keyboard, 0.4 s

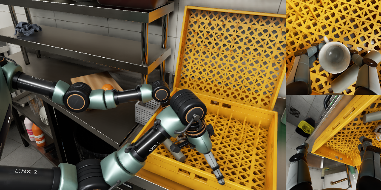R 195 534 482, 36 93 11, -30 0 95, 126, tips 0 -75 146, 12 74 147, -12 74 147. L 187 650 739, 51 86 -7, -21 5 -98, 51, tips 0 39 146, 12 -25 146, -12 -33 147. Camera 1584, 0 53 85, 100 0 0

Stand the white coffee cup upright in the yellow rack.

L> d2 f1 thumb 0 7 1 index 0 -2 0 middle 0 -10 1
